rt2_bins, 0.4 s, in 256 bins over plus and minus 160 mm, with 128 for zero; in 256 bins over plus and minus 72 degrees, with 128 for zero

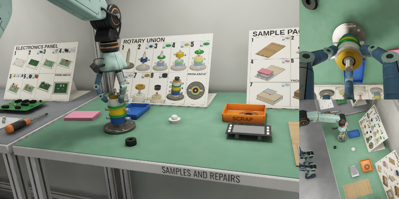R 538 -27 109, 0 0 -100, 54 84 0, 48, tips 0 -33 147, 28 15 146, -27 16 146. Camera -226 -483 352, 88 39 -28, 38 -92 -9

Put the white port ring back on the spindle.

0 127 128 129 128 128 128 132 128 114 130 142 136 130 114 136 130
